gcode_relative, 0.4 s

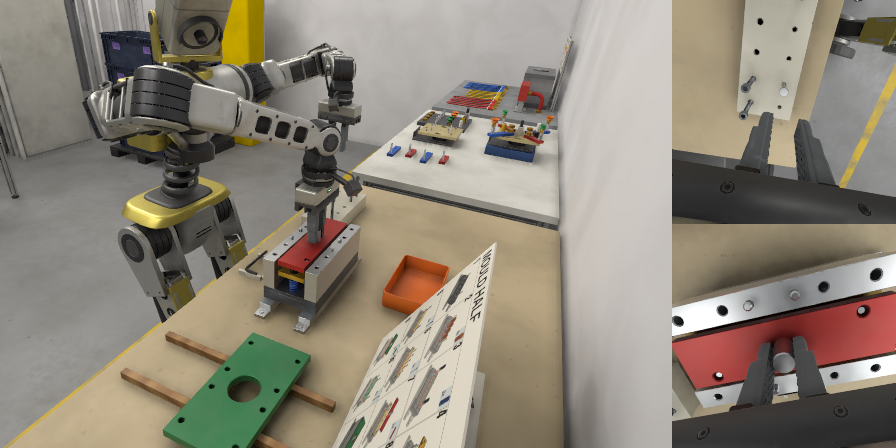R 446 -86 983, 0 -1 -100, 7 -100 1, 19. L 297 280 1051, 0 0 -100, -100 -3 0, 23. Base. Camera 832 -778 1436, -39 79 -47, 88 47 6

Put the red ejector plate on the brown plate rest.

T1 G91 G1 X-1.6 Y-9.5 Z48.5 A0.0 B0.0 C0.0 S7.5
